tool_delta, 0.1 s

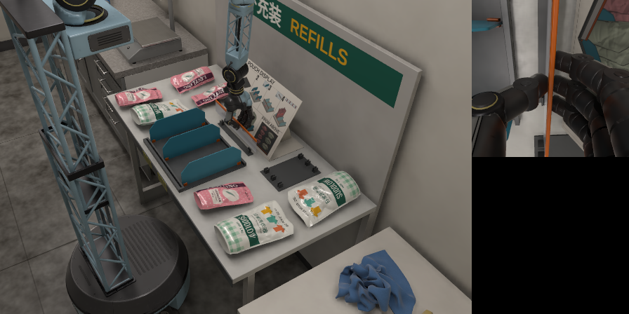R 19 1196 1595, 6 100 4, 86 -8 50, 0, tips 0 -12 175, 30 8 177, 0 8 178, -30 8 177. Camera 1301, 0 66 75, 100 0 0

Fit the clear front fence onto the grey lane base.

R500502451500500500500t500520490i500491496m500490496r500489495
